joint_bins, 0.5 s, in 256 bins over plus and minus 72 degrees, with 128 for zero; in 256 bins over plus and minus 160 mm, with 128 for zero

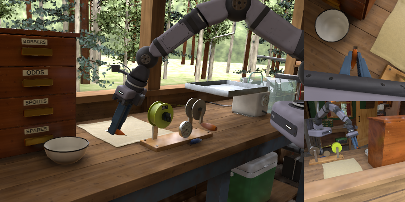R joints 7 48 82 -6 28 21, 656 -90 98, 37 -10 -92, -38 -92 -6, 17. Torso joints 889. Camera 484 834 398, 5 -98 -20, -100 -7 6

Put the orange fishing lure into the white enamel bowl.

121 149 99 137 114 117 0 128
